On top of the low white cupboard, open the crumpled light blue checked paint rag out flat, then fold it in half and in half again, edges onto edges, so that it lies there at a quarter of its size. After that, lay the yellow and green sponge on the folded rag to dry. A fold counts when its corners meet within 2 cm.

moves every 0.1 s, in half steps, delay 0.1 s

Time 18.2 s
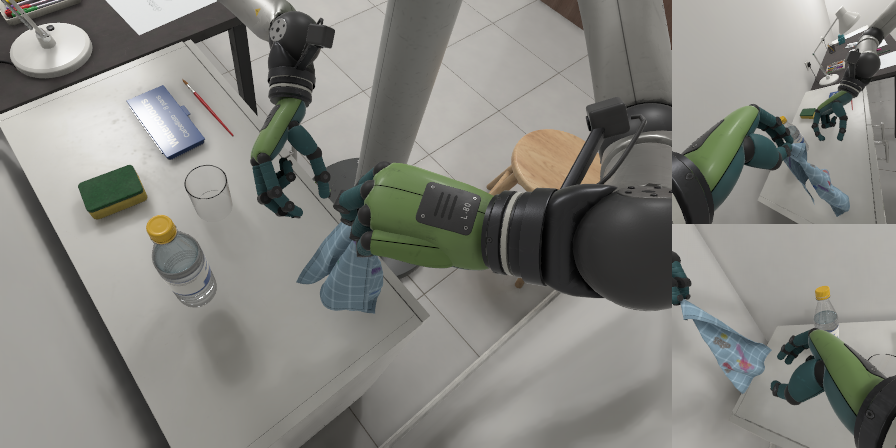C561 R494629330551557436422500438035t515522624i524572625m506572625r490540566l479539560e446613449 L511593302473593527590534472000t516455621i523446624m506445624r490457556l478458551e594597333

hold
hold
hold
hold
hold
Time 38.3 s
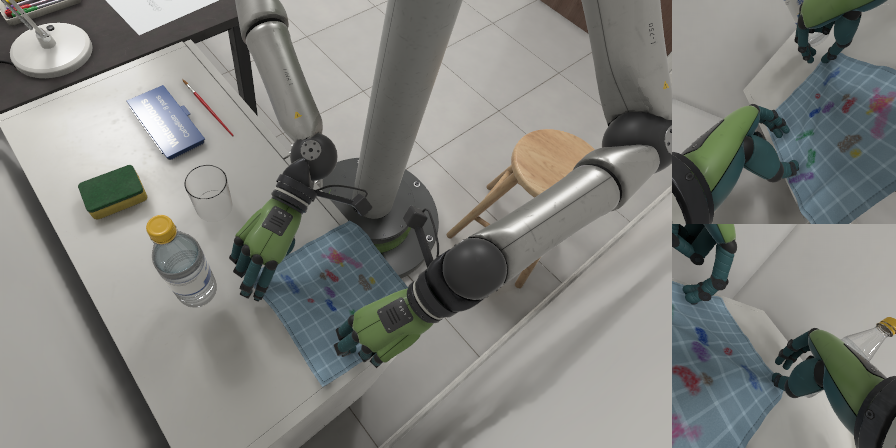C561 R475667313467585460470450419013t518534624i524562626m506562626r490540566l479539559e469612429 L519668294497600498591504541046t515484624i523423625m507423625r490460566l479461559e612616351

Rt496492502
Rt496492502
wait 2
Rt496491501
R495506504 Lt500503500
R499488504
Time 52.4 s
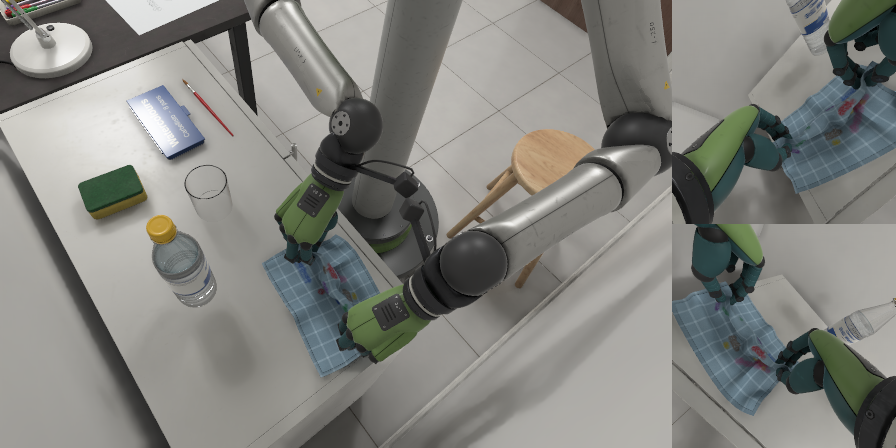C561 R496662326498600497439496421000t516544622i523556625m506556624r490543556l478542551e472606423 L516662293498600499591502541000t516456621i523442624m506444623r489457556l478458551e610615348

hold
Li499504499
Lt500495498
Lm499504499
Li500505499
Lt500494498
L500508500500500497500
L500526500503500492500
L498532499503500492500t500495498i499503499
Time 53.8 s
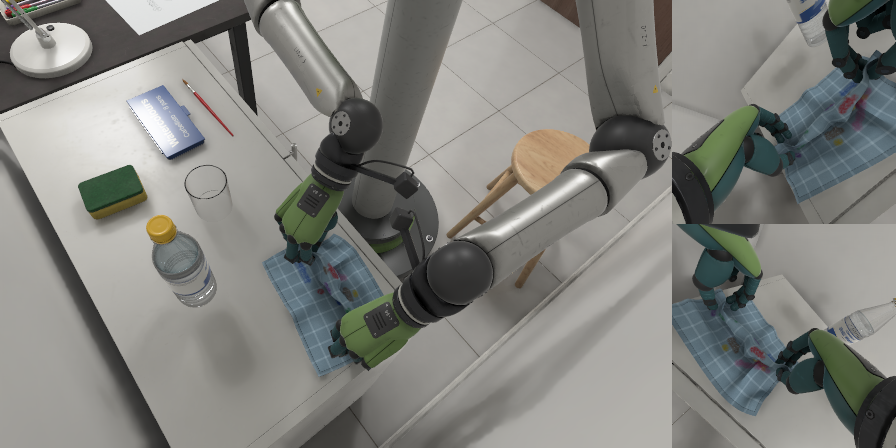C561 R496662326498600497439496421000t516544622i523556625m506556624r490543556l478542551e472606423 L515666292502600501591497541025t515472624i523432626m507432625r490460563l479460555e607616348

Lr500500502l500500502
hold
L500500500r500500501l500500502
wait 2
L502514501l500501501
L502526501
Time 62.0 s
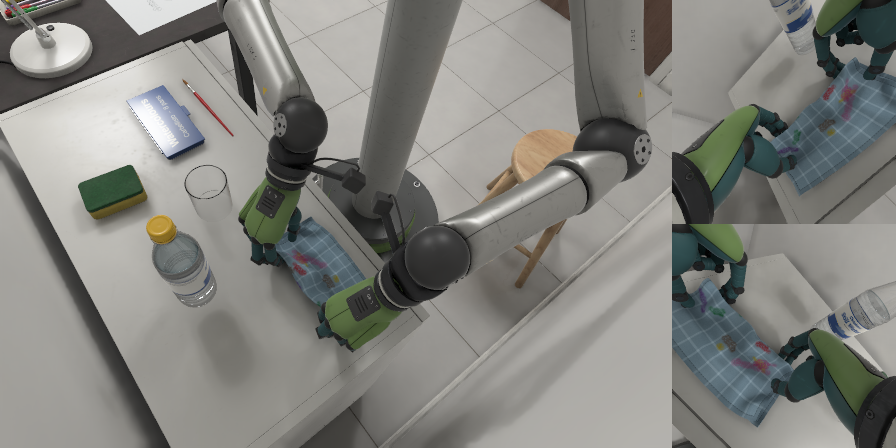C561 R484666330511599505442511419028t515525625i524568625m506568625r490540566l479539560e462603427 L511666300508599509591489541028t515475625i524432625m506432626r490460566l478460559e602619348

R489498491 L484500488
R484498488e502488491 L479498484
R481496485 L476496482
R479490484 L475490480
R481482485 L478484483
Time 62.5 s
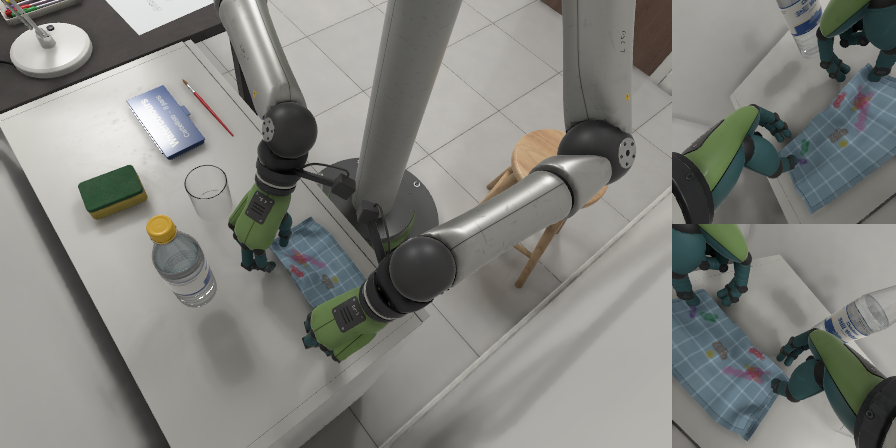C561 R480666327511599506442511419028t515525625i524568625m506568625r490540566l479539560e463601425 L506665296508599509591489541028t515475625i524432625m506432626r490460566l478460559e596619347

R486466489 L483466487
R492452494499500502500t500498500i500503500m500502500 L489452491499502502500t500502500i500498500m500498500
R498448506496496505500t500492500i500508500m500508500 L495454496496514505500t500507500i500492500m500492500
R505452516493492509500t500487500i500513500m500513500 L503468502494526508500t500508500i500491500m500491500
R508454522491488511500t500487500i500513500m500513500 L505474506493532509500
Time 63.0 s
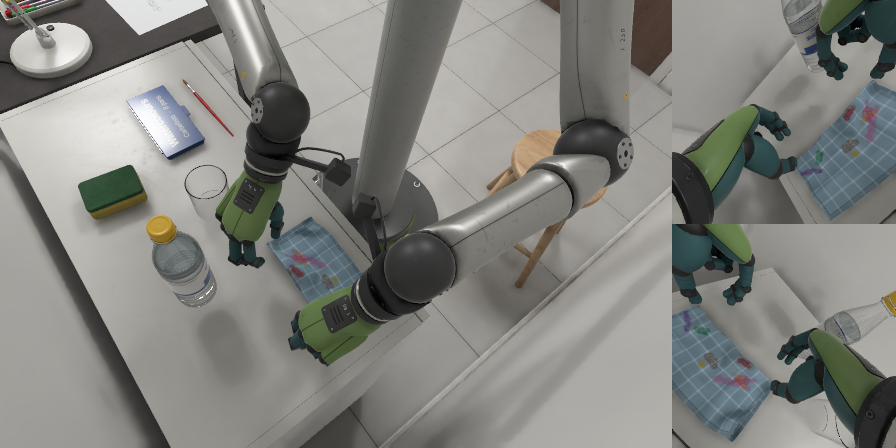C561 R478655326508600504444508418039t515520625i524574625m506574625r490540566l479539560e460597425 L503656293506600507594492534037t515479625i524427625m506427626r490460566l478460559e592616344

R510456523491488511500i500508500e464482517 L505476509493534509500
R507458523490488510500 L504482511494536508500
R508460526490488510500t500499500i500499500m500500501 L502488517495536506500
R505466532492488507500t500495500i500505500m500505500 L501494521498536503500
R503472535494486505500t500489500i500511500m500510500 L500500526500536500500
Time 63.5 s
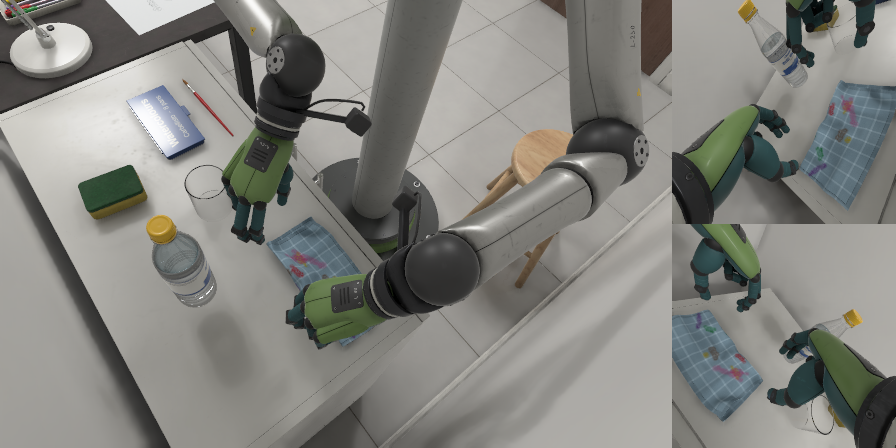C561 R480643332498600494453494412060t515509625i524584626m506584626r490540566l479539560e450594431 L503651296500600499600500503045t514483625i524423625m506423626r490460566l478460559e595614343

R498478542495486504500t500489500i500512500m500511500 L498502529503536500500
R496482548493486502500m500507500 L498504529503536500500
R497484553494484501500 L498504529500536500500
R497486553494484501500e459492547 L497504530500536500500
R496486550494484501500 L498504532500536500500
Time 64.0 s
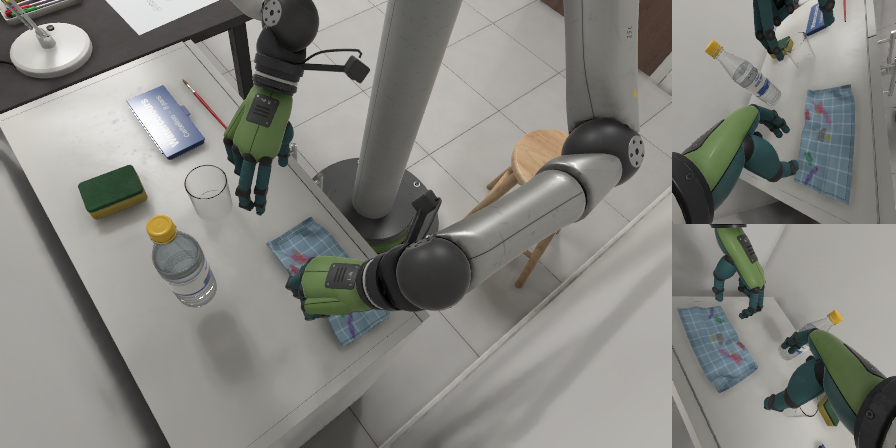C561 R479638344496599488466487407084t515498625i524596626m506596625r490540566l479539560e439594441 L503651304500600499595500469045t514483625i524423625m506423626r490460566l478460559e593613342

R495484552494486501500 L500504530501536498500
R496484550494486501500 L498502529501536498500
R496486550493484502500 L498504529502536501500
R495486552493484502500 L498504532502536501500
R495486552494484501500 L500504530501536498500
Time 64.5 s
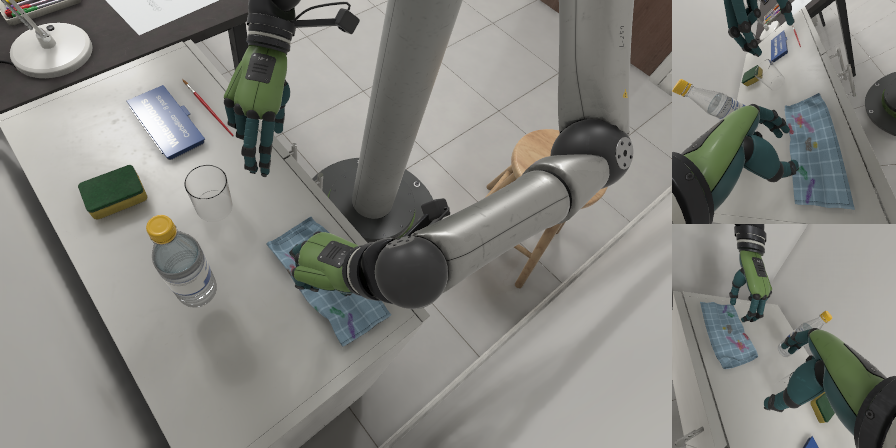C561 R478633358496598480480480404084t515498625i524596626m506596625r490540566l479539560e430592455 L503653312499600500579500439046t514483625i524423625m506423626r490460566l478460559e589613341

R496486550494486501500 L498504529501536498500
R496486548494486501500 L498504526500534500500
R497490530e484486531 L499502517500522500500
hold
hold
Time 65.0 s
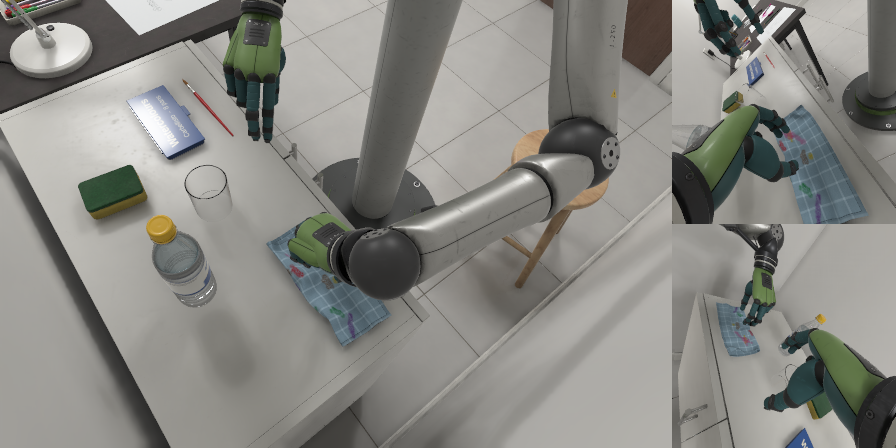C561 R477630369498597476490476404084t515498625i524596626m506596625r490540566l479539560e423590468 L502653319500600500560500420046t514483625i524423625m506423626r490460566l478460559e584613341

L500500500
R500500500 L499502502
L503520502
L506540505
L505548506
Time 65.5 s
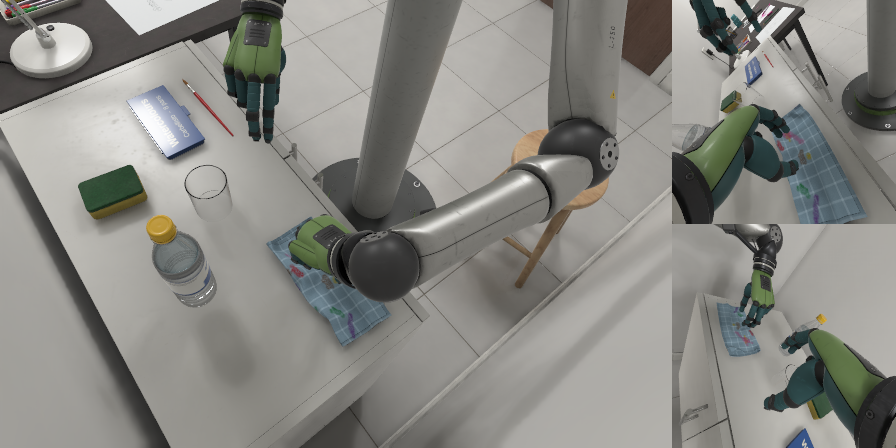C561 R478630369498597476490476403084t515498625i524596626m506596625r490540566l479539560e423590468 L503656319500600500561500420046t514483625i524423625m506423626r490460566l478460559e584613341

L504548505
L506548505
L506544505
L505528504498500499500
L502510501
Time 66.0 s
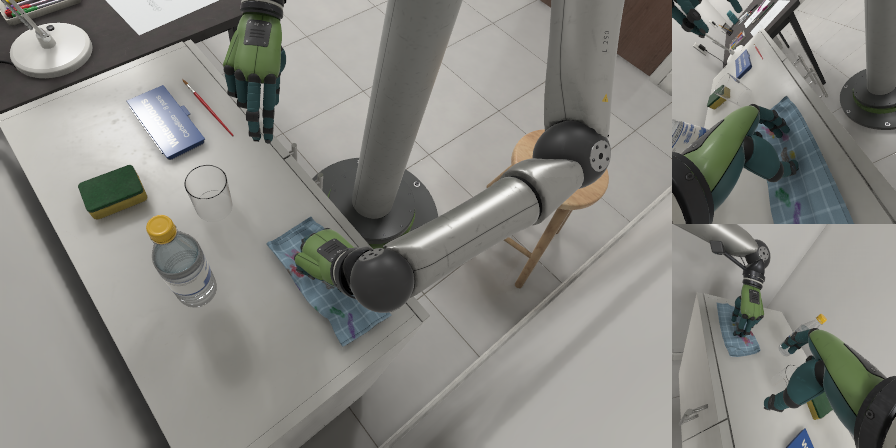C561 R478630368498597476490476403084t515498625i524596626m506596625r490540566l479539560e423590468 L504668320500600500561500421045t514484625i524423625m506423625r490460566l478460559e585617344

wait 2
Lt501496499m500501500
L500508500t501491499i500503500m500503500r500500499
Lt501488498i500505499m500505499r500500497l501500497
L503508500t501489498
Lt501489498i499506500m500505499r500500497
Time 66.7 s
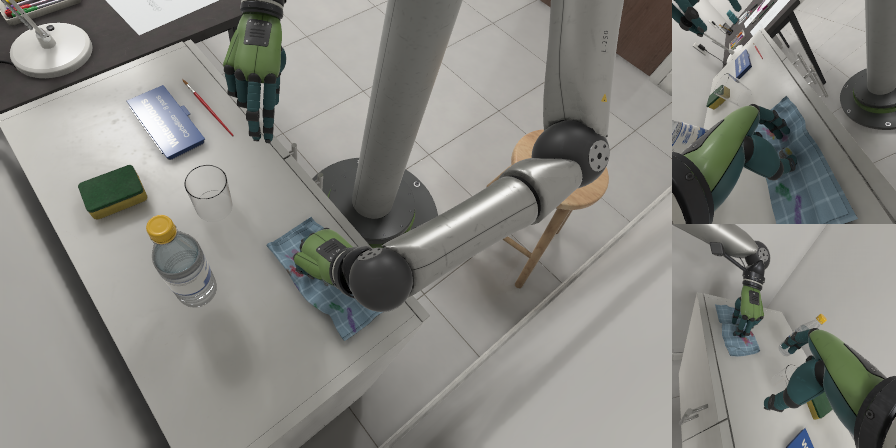C561 R478630369498597476490476403084t515498625i524596626m506596625r490540566l479539560e423590468 L504668320500600500561500420032t516474623i524426624m506426624r490460564l479460557e585618344

L504508498m500505500r500500497l500500498
Lt500494499i500505500m500505499l500500498
L501510498t500495499i500506499m500505499r500500497l500499498
Ll500499498
Lt500496500i500504500m500503500r500499497l500499498
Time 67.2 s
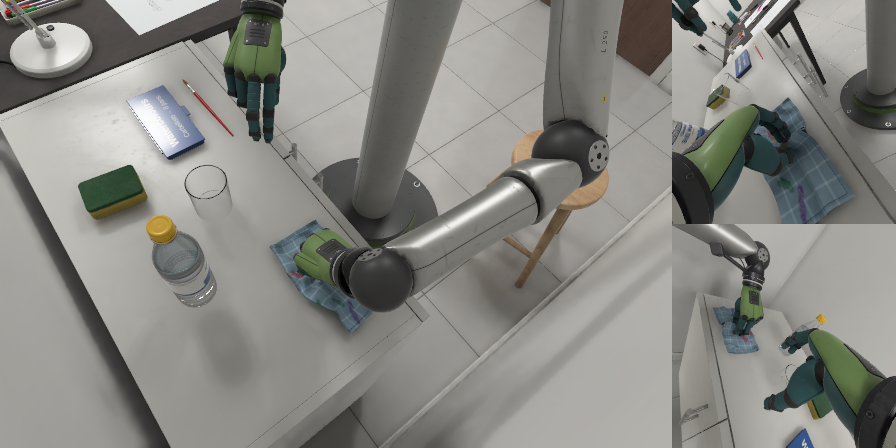C561 R478630369498597476490476403084t515498625i524596626m506596625r490540566l479539560e423590468 L504668320500600500561500421015t516463621i523433624m506434623r490460560l479460554e585618344

L504508498i500503500m500503500l500499498
Lt500497499i500503500r500499498l500499498
L504510498t500497499i500503500m500503500
Lt500497499r500499499
Li500502501m500502500
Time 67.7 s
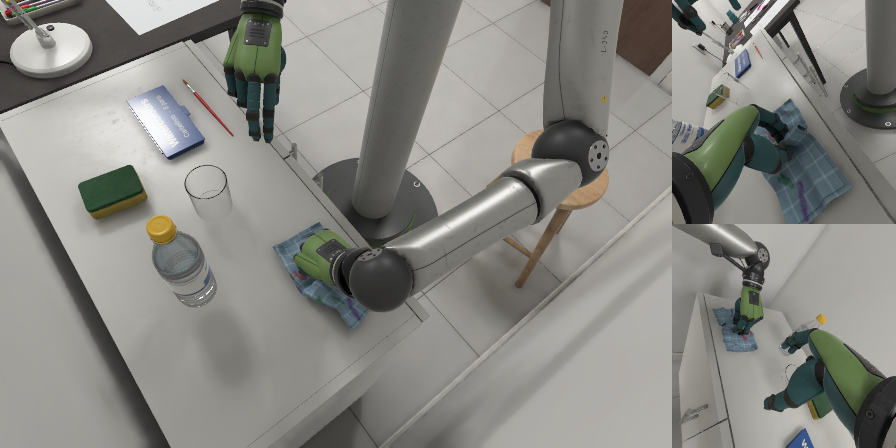C561 R478630369498597476490476403084t515498625i524596626m506596625r490540566l479539560e423590468 L504669320500600500561500421006t516459621i523438623m506438623r490459557l478458551e585618344

Lt500497500m500502500r499499499
Li500502501r499499499
Lt500496499i500502500m500503500
Lt500496499i500502500
L504496498t500496499i500502500m500503500r500499500
L503480500t500496499i500502500
L500466500t500495499i499503500m500503500
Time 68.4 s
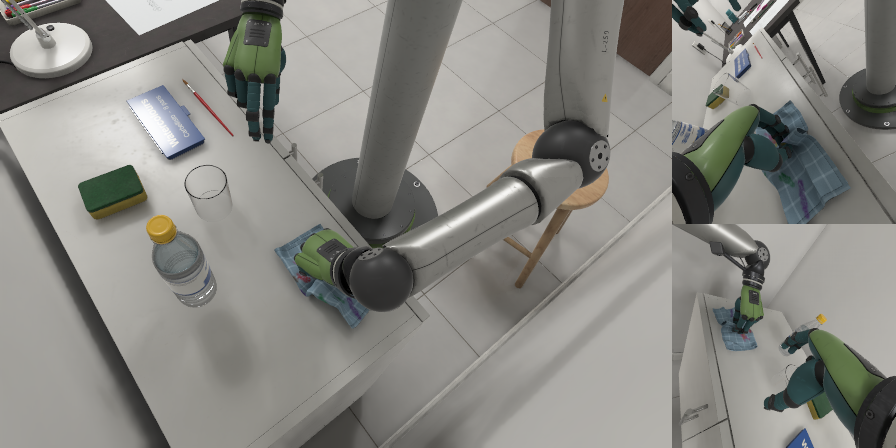C561 R478630368498597476490476403084t515498625i524596626m506596625r490540566l479539560e423590468 L504668320501600500561499421001t517457621i523441624m506441624r490457556l478458551e585618344

L500462500m500503499
L500476500t500495498i499504499
Lt500494498i500505499m499504499
hold
hold
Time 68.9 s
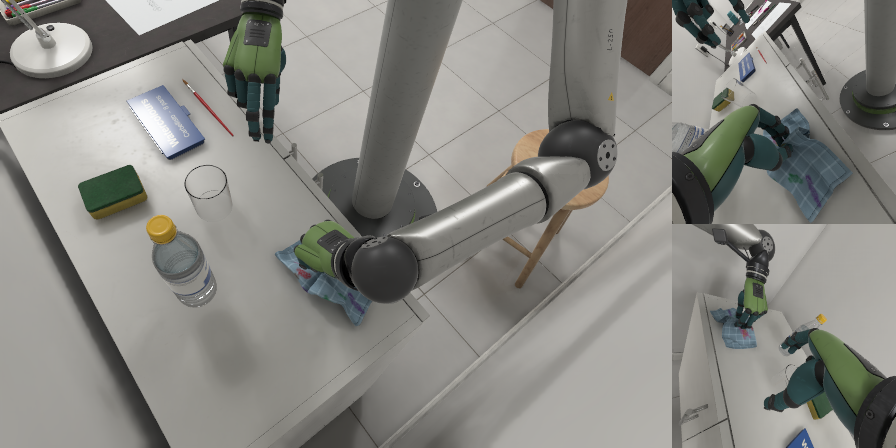C561 R478630368498597476490476403084t515498625i524596626m506596625r490540566l479539560e423590468 L504662320501600499561499421000t517457622i523442625m506442624r490457556l478458551e586616343

Lt500493497m500504498
Lt500492497i499505498
L500486500500496500500
L503452502500488500500
L506422505500480500500
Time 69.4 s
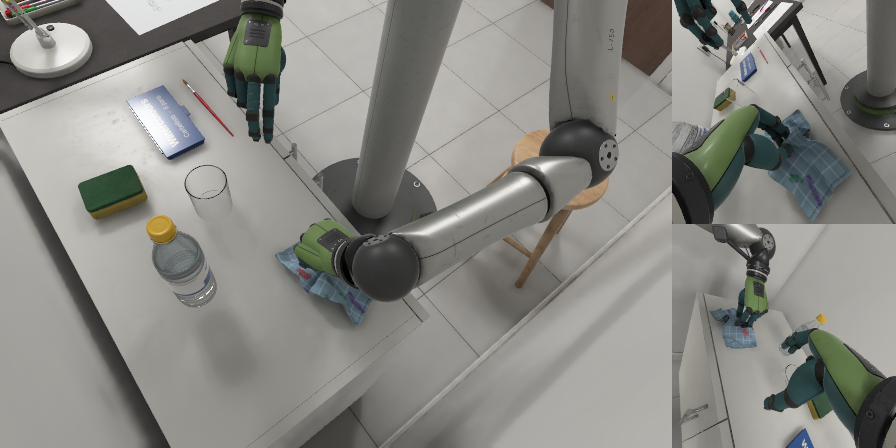C561 R478630368498597476490476403084t515498625i524596626m506596625r490540566l479539560e423590468 L504659320501600499562499422000t516457622i523442625m506443624r490457556l478458551e586616343

L508414506500476500500
L510426510500474500500
L515452514500470500500
L518476516501466498500
L519494518501464498500
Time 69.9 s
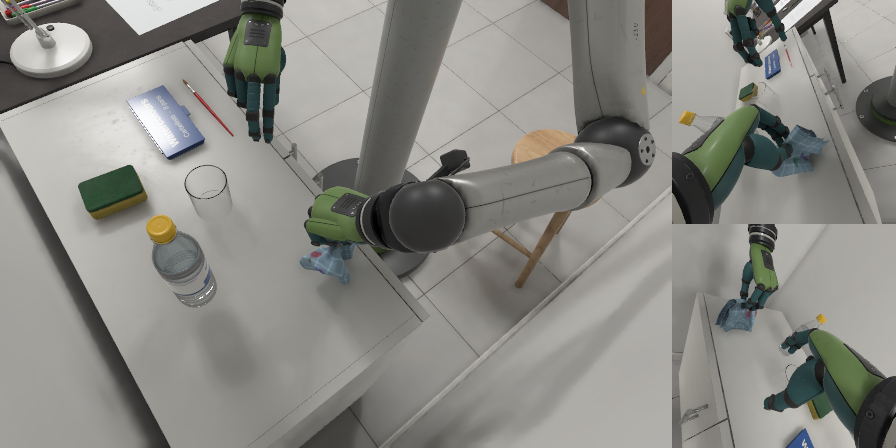C561 R478630368498597476490476403084t515498625i524596626m506596625r490540566l479539560e423590468 L507641323501600499580499440000t516457622i523442625m506443624r490457556l478458551e596612342

L521500519500464500500
L522500520500462500500
L522500520500462500500
L522500520500464500500
L522500520500464500500
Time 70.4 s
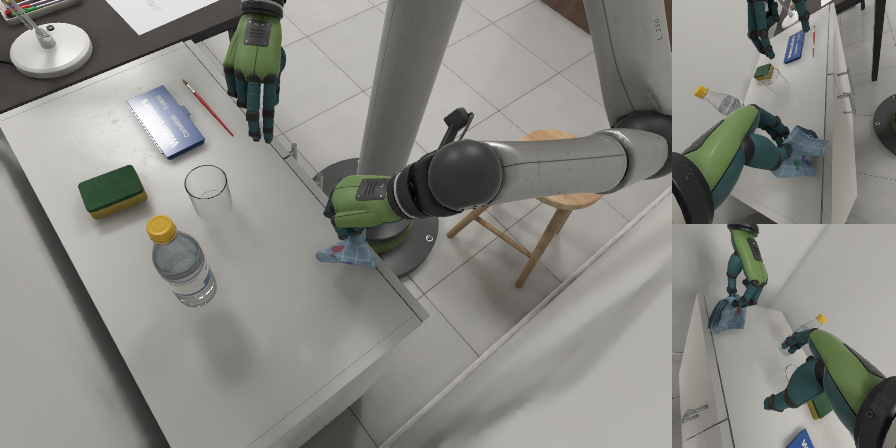C561 R478630368498597476490476403084t515498625i524596626m506596625r490540566l479539560e423590468 L513641328502600500596498471000t516457622i523442625m506443624r490457556l478458551e610612346

L522500520500464500500
L522500520498464499500
L522500520498462499500
L522500520501462498500
L522500520501462498500
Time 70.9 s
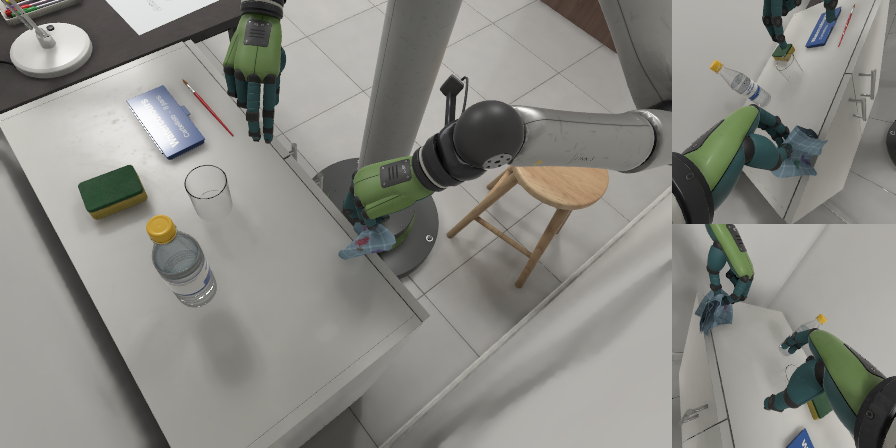C561 R478630368498597476490476403084t515498625i524596626m506596625r490540566l479539560e423590468 L520641334502600500600498505000t516457622i523442625m506443624r490457556l478458551e622610351

L521500519498464499500
L522500520498464499500
L522500520500462500500
L522500520500462500500
L520500520501464498500
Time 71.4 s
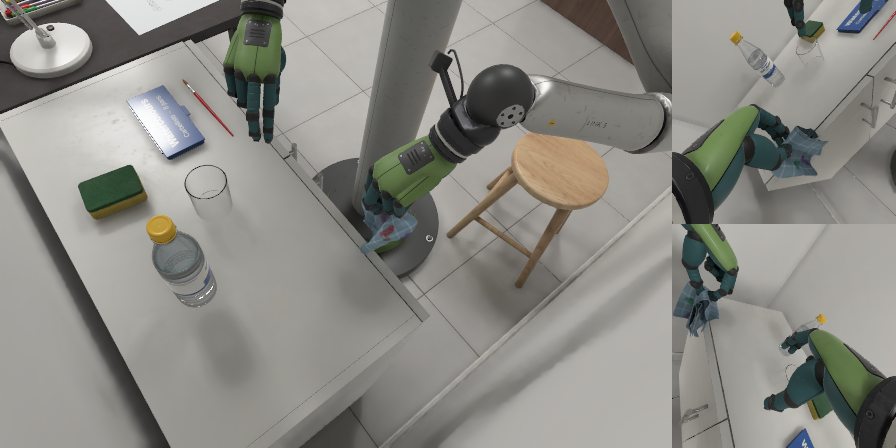C561 R478630368498597476490476403084t515498625i524596626m506596625r490540566l479539560e423590468 L526641339502600501592498539000t516457622i523442624m506443624r490457556l478458551e629610356

L522500520500464497500
L519500515500468497500
L510500510
L503500502500496500500
hold
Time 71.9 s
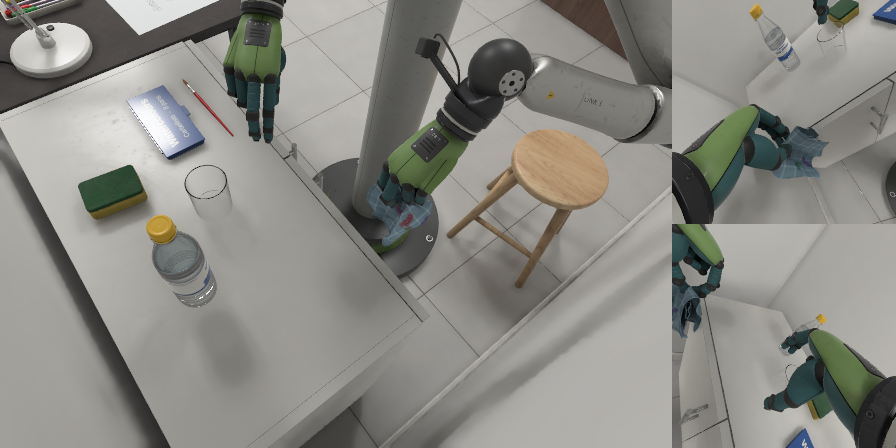C561 R478630368498597476490476403084t515498625i524596626m506596625r490540566l479539560e423590468 L530641343503600502580496561000t515457622i523443624m506443624r490457556l478458551e631614361

L500500500
hold
hold
hold
hold
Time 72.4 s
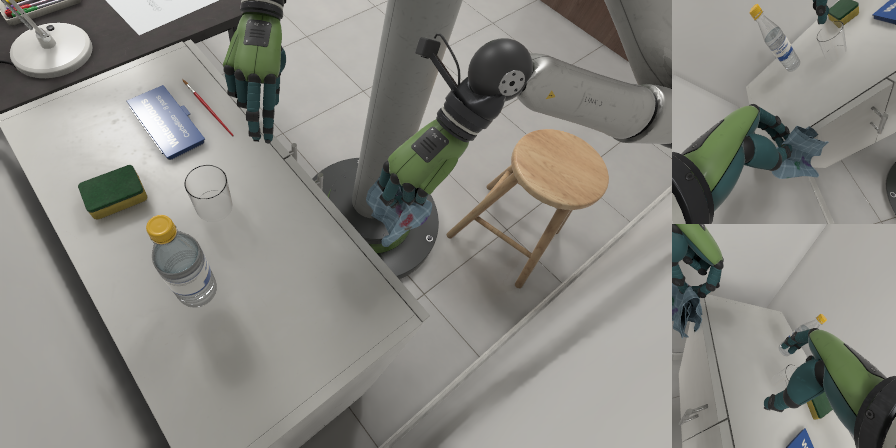C561 R478630368498597476490476403084t515498625i524596626m506596625r490540566l479539560e423590468 L530641343503600502580497560000t515457622i523443624m506443624r490457556l478458551e631614361

hold
hold
hold
hold
hold
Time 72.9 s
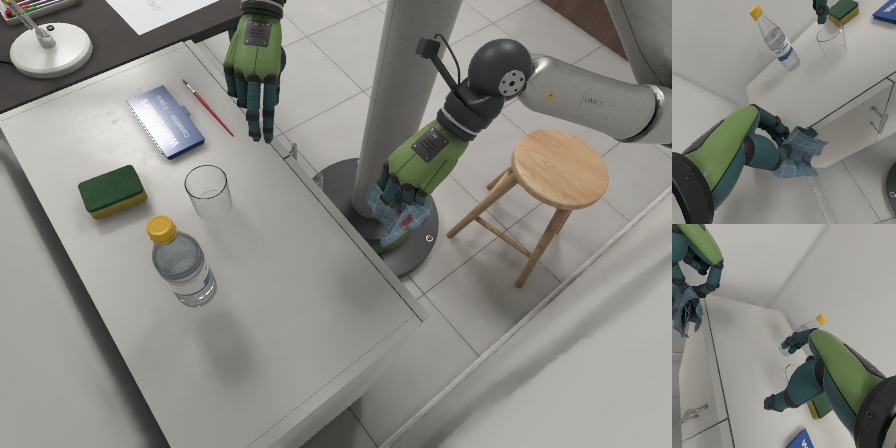C561 R478630368498597476490476403084t515498625i524596626m506596625r490540566l479539560e423590468 L530641343503600502580497560000t515457622i523443624m506443624r490457556l478458551e631614361

hold
hold
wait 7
L506530505505500494500
L513558510509500489500
L511572509506500492500
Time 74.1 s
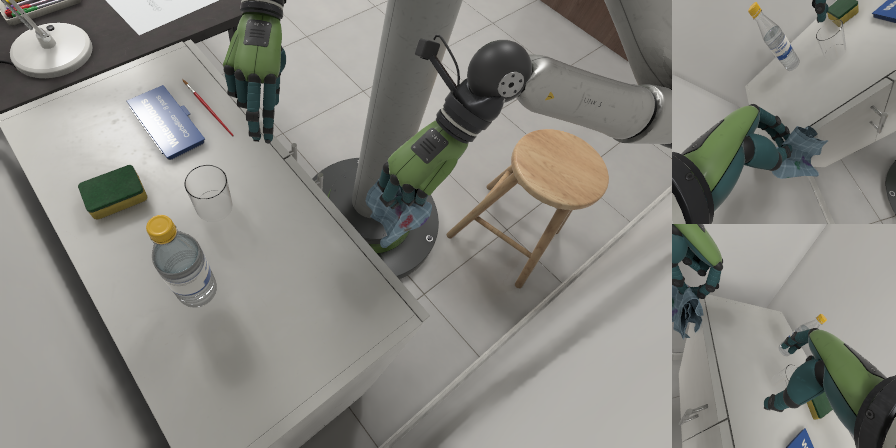C561 R478630368498597476490476403084t515498625i524596626m506596625r490540566l479539560e423590468 L530643343504600503580494560000t515457622i523443624m506443624r490457556l478458551e631614362

L503572502502500497500
L491564493
L479550484
L465532473
L456518466
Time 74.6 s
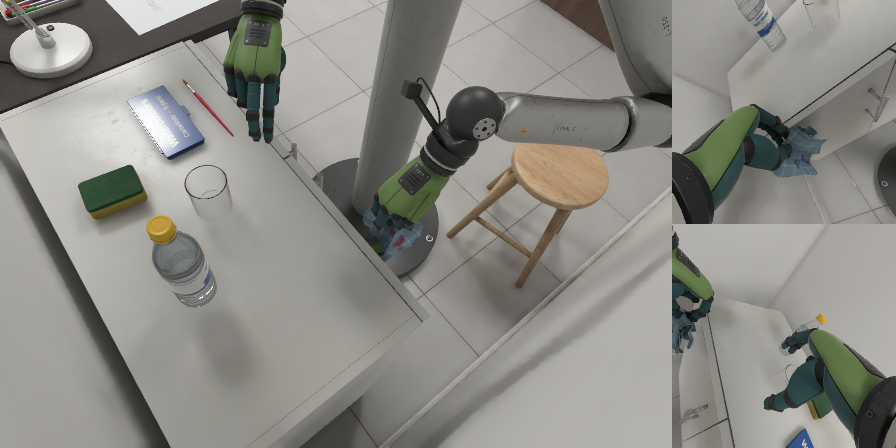C561 R478630368498597476490476403084t515498625i524596626m506596625r490540566l479539560e423590468 L530661343508599507579489560000t515457622i523443624m506443624r490457556l478458551e630619366

L451512462
L451512462
L451510462
L453506463
L453504463498500503500
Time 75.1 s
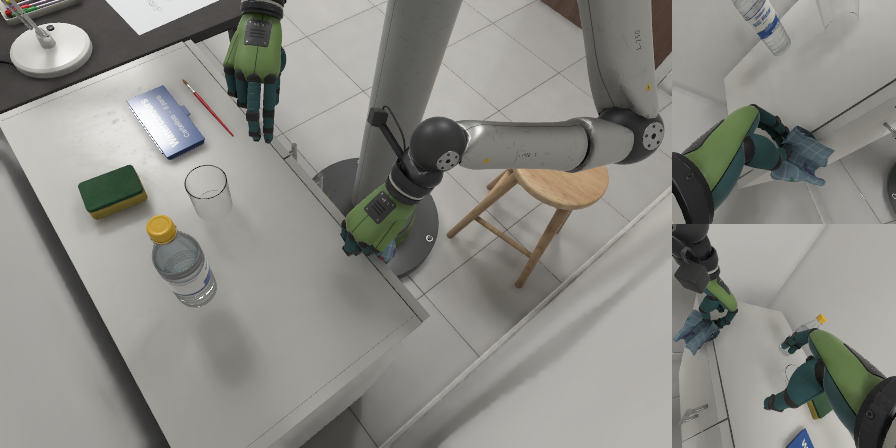C561 R478630368498597476490476403084t515498625i524596626m506596625r490540566l479539560e423590468 L517665333508599507579489560000t515457622i523443624m506443624r490457556l478458551e615626362

L453502463
L453502466
L454502464497500500500
L454502464
L453502463498500503500
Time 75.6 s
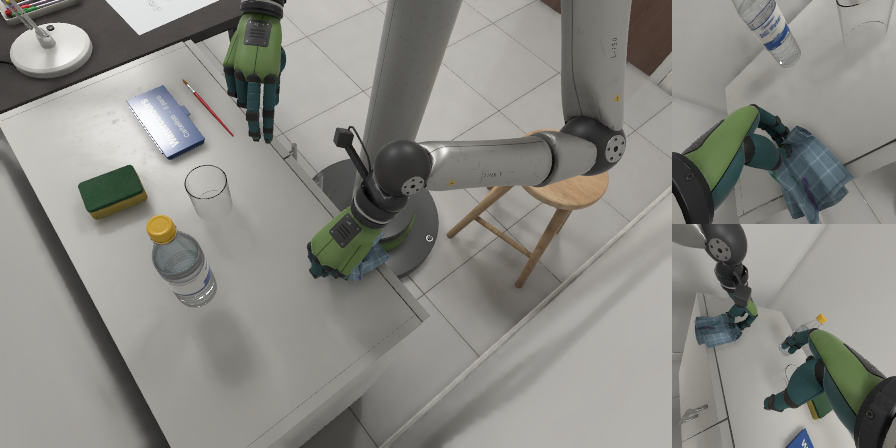C561 R478630368498597476490476403084t515498625i524596626m506596625r490540566l479539560e423590468 L504666323507600506579491560000t515457622i523443624m506443624r490457556l478458551e601629358

L453502463
L456502466
L473502479
L492500494
hold
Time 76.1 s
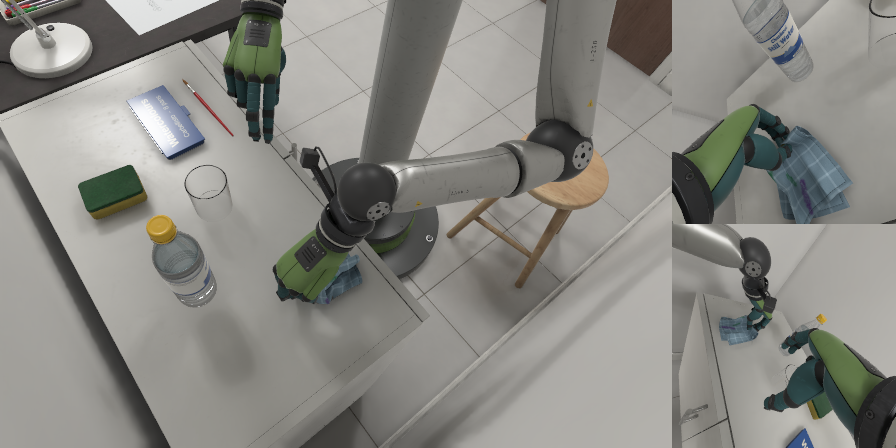C561 R478630368498597476490476403084t515498625i524596626m506596625r490540566l479539560e423590468 L493666315506600505580492560000t515457622i523443624m506443624r490457556l478458551e589629355

L500500500499498502500
hold
hold
L500498500t501493498i499504499m500503499
Lt500499500i500500499m500499500r500501502l500501501
L500494500t500510502i500494501m500493501r500501503l501502505
